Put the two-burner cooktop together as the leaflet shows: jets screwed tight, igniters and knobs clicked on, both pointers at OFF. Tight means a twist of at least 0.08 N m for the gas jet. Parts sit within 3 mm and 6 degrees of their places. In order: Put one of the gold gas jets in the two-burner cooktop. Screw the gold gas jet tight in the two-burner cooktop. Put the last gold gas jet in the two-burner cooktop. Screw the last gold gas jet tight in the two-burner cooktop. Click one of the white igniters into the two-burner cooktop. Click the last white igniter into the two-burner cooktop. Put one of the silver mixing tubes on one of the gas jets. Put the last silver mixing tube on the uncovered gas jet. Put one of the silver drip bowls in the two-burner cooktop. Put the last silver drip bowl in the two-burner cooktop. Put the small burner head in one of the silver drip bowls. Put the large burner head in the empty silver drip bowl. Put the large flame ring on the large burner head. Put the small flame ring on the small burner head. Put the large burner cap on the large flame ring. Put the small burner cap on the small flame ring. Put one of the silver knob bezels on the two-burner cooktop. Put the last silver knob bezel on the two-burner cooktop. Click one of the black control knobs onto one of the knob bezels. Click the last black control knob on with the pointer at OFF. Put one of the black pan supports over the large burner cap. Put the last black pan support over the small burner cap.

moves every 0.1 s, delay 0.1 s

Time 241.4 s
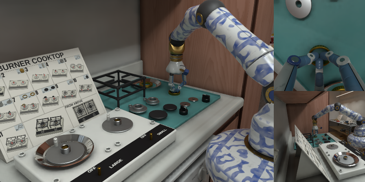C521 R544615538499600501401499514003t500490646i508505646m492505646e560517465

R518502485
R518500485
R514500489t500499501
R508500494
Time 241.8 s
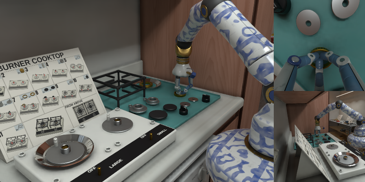C521 R551615533499600502401499514003t500491646i508505646m492505646e563511461

hold
hold
hold
R497489501
R492479505
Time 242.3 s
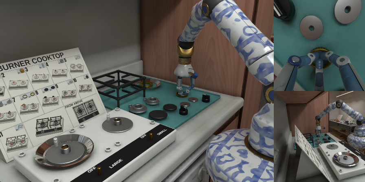C521 R552615532500600501401499514003t500490647i508505646m492505646e563510461

R480480515502498501500
R468488524504497502500
R460493529505496503500
R458496529506495503500
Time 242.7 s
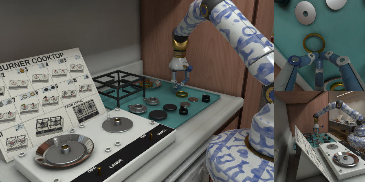C521 R541607540498600505401497511003t500490647i508505646m492505646e560515464

R459496528507496503500
R459496528508496503500
R462497527507496503500
R467499525505497503500
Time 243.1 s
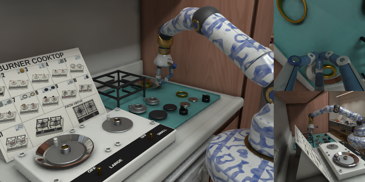C521 R523605552494599514400493504003t500490647i508505646m492505646e555529469

R478506517503498502500
R489512509
R496508504
R499503501
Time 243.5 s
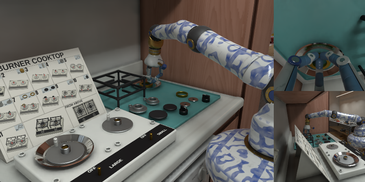C521 R515608558492598517400491501003t500490647i508505646m492505646e555541474

hold
hold
R500506501
R501512500
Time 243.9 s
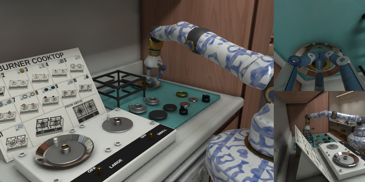C521 R515609558491598517400491501003t500490647i508505646m492505646e555541474

R504512496499500499500
R506507489498500499500
R510504482498500499500
R513501478498500499500e495466484
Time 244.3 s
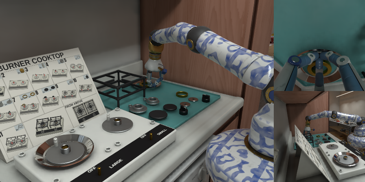C521 R517613555492598515400492501003t500491646i508505646m492505646e554534471

R514500476497500498500
R513500475497500498500
R513500474497500498500
R514500474496500498500t500497501
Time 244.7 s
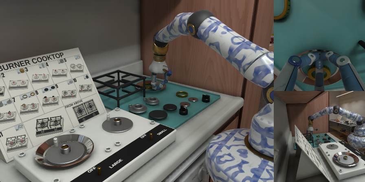C521 R523613545494599512400493501002t500492646i508505646m492505646e553521464

R513500475i502500500
R512500477497500499500i501500500
R511499480t500497501
R509500485498500499500t500497501
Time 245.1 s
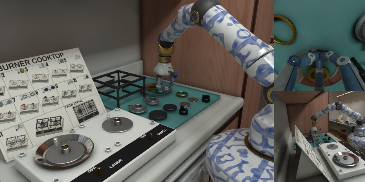C521 R528613534495600509400495502003t500491646i508505646m492505646e555513459

R505501492
Rt500497502
hold
hold
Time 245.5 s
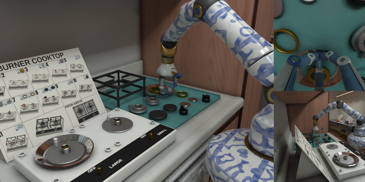C521 R530613531496600508400496502003t500491646i508505646m492505646e555511458

R499495502t500489501i506503500m494503500
R498489505499500499500t500482501i510506500m489506500
R497487507t500481499i514508500m486508500
R496489508499499499500t500485499i516509500m484509500
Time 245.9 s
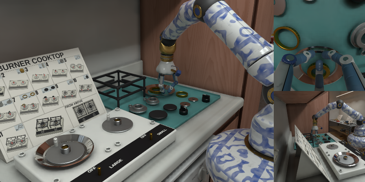C521 R529609533497600507400497502027t500474647i517510646m483510646e555512458

R495490508t500487499i517509500m484510500
R495490509499499500500t500486500i517510500m483510500
R496490509498499500500t500484500i516510500m483510500
R496490509498498499500t500483500i516510500m484509500
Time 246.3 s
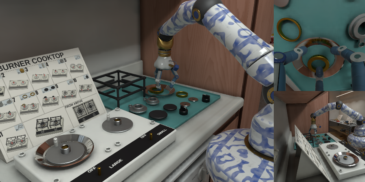C521 R527605536497600504400497500070t500456646i537521646m463521647e555515461

R494487511498498499500t500483500i516509500m484509500
R492486513498498499500t500483500i516509500m484509500
R492495515t500482500i516509500m484509500
R492507516499499500500t500483500i516509500m484509500
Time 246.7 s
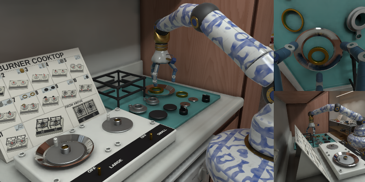C521 R524601542499600502400499497115t500434647i556533647m444533647e555523466

R495519510t500483499i516509499m484509499
R499526504500500500500t500485497i516509496m485509496
R500524501t500485493i515509492m485509492
R500519501t500485491i515509489m485509489
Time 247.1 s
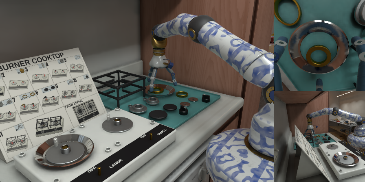C521 R523610544500600501400500497142t500413644i576544643m424544644e554531470

R500510501t500486491
Rt500490493
Rt500496497
hold
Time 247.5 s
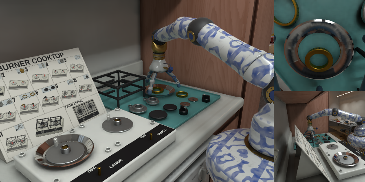C521 R523613545499600501400499497142t500399634i587550635m414550635e554532470

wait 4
R500503501
R500506502
R500508502
R500507501
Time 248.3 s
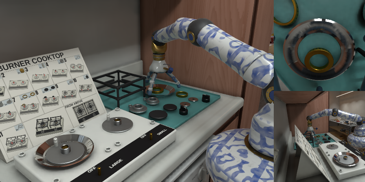C521 R523615545499600501400499497142t500399634i587550635m413550635e554534471

R500504500
hold
hold
Rt500505503i498499501m501499501
Rt500507505i496498503m503498503
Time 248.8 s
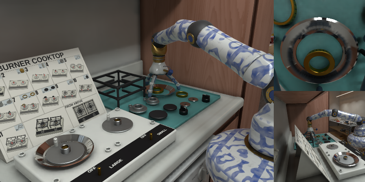C521 R523616545499600501400499497142t500400635i586550635m413550635e554534471

Ri496497504
Rt500504503i496498503m506497504
Rt500504503i496497504m506496505
Rt500504503i496497504m505497504
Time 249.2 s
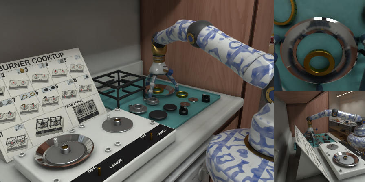C521 R523616545499600501400499497142t500408641i581547639m420546640e554534471

Rt500504502i496498503m504498503
Rt500504503i495497504m505497504
Rt500501500i494497503m505497503
Rt500498498i499499500m505497503
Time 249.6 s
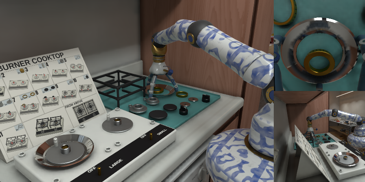C521 R523616545499600501400499497142t500410642i578545642m423544643e554534471

Rt500502500i495497502
Rt500507503i491495504m508496503
Ri489494506m510494505
Ri490494505
Rm510495504
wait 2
R501496500
R501490500
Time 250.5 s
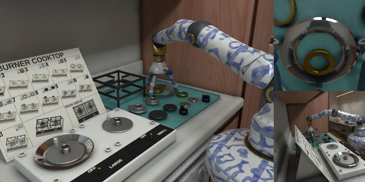C521 R523616545499600501400499497142t500411642i577544642m425543644e554534471

R501479499
R503470496
R511467483
R519469470500501500500e503447470
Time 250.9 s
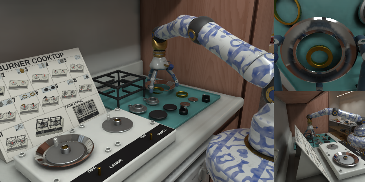C521 R524606544499600501400499497142t500410642i577544643m425543644e555524467

R524476460500502500500
R526483455499502499500
R524486453499502499500
R518487451499503499500
